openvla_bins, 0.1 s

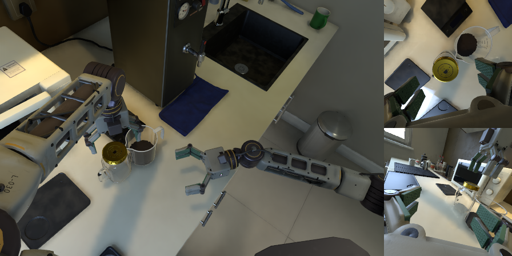R -35 136 844, -96 22 -16, -27 -81 52, 112. L -220 36 789, -12 61 79, 91 -26 33, 112. Camera 876, 13 -57 -81

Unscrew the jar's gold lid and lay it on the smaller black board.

128 128 128 128 128 128 255 126 134 134 128 128 128 221
